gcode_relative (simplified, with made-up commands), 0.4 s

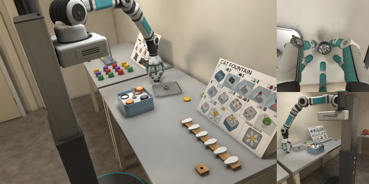R 606 311 52, 0 0 -100, 93 37 0, 59, tips 0 -38 146, 36 -12 147, 22 30 147, -22 30 146, -35 -11 147. Base. Camera -122 -983 686, 36 82 -45, 87 -46 -14

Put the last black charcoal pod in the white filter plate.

G91 G1 X1.0 Y0.6 Z-5.3 A0.0 B0.0 C0.0 S52.5
M100 (thumb) 0.0 2.5 -0.5
M100 (index) -3.9 1.4 -1.1
M100 (middle) -2.1 -3.0 -1.0
M100 (ring) 1.6 -2.4 -0.7
M100 (little) 3.9 0.9 -1.0
